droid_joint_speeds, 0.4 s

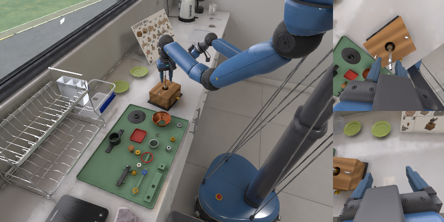R joints 6 8 96 16 -66 -24, 623 -216 1002, 63 19 -75, 29 -96 0, 94. L joints -19 34 69 0 -103 -25, 603 38 1021, 0 0 -100, -69 -73 0, 40. Torso joints 822. Base. Camera 91 845 1737, 37 -59 -71, -84 -54 1

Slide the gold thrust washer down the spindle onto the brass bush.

[0.00, 0.00, 0.00, 0.00, 0.00, 0.00, 0.00, 0.24, -0.27, 0.43, -0.08, -0.25, -0.40, 0.57, 0.000, 0.000, 0.000, 0.000]
